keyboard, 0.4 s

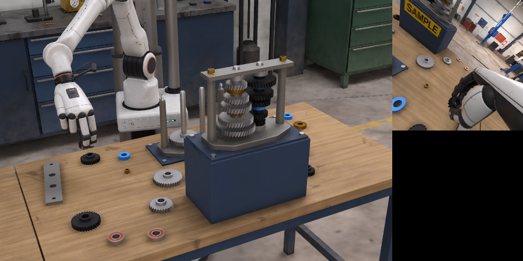R -382 745 1527, -1 100 -1, 48 -1 -88, 28, tips 21 40 176, 34 89 178, 9 91 178, -14 61 79, -31 59 72. Base. Camera 1676, -1 43 91, 100 2 0

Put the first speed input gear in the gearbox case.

> d1 r82 w1 x15 middle 0 -1 0
